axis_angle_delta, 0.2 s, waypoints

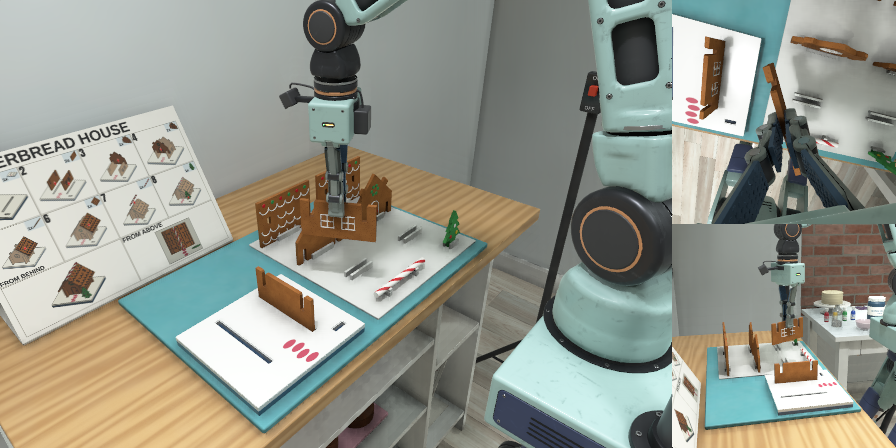R 453 33 182, 0 0 -100, 49 -87 0, 6. Base. Camera -48 572 579, 59 -63 -51, -74 -68 -2

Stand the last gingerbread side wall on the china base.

position: 0.1 3.1 0.1; rotation: 0.06 -0.01 -1.00 9.0; gripper: 0.0
base: 0.0 0.0 0.0
